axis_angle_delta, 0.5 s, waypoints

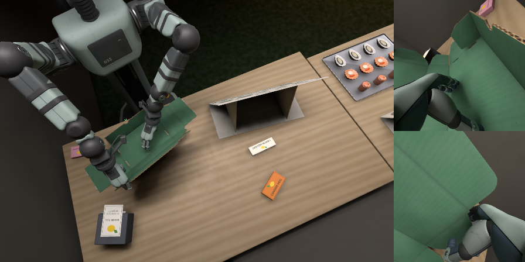R 576 -203 945, -12 1 -99, 99 -9 -12, 34, tips 14 15 91, 14 64 91, 3 59 107, -8 34 55. L 422 -66 793, 2 -2 -100, -49 87 -3, 81, tips 13 10 103, 18 -89 104, 4 -90 105, -11 -90 102. Base. Camera 850 -12 1732, -33 15 -93, 54 84 -6

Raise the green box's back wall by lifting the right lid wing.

right position: -1.0 -0.2 0.1; rotation: 0.06 -0.80 0.59 0.7; gripper: 1.8; thumb: 0.0 -0.1 -0.1; index: -0.1 0.0 0.0; middle: 0.1 -1.3 -0.7; ring: 0.0 0.0 0.0
left position: 0.0 0.1 -0.8; rotation: 0.78 0.62 0.10 0.3; thumb: 0.1 -0.4 0.1; index: 0.0 0.0 0.0; middle: -0.1 0.1 0.0; ring: 0.0 0.0 0.0
base: 0.0 0.0 0.0
